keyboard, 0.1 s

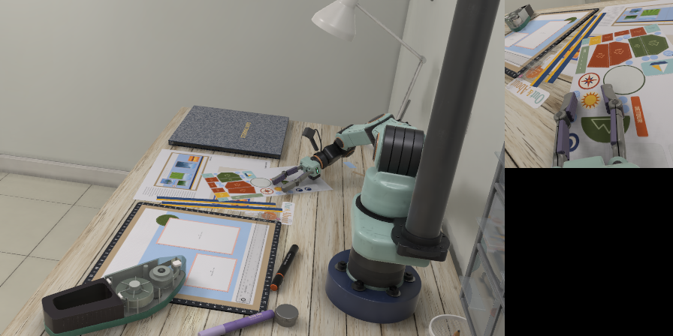R 129 622 1272, -79 36 -50, -53 1 85, 32. Camera 637, 4 42 91, 100 -8 0

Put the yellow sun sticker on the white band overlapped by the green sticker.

> f1 x1
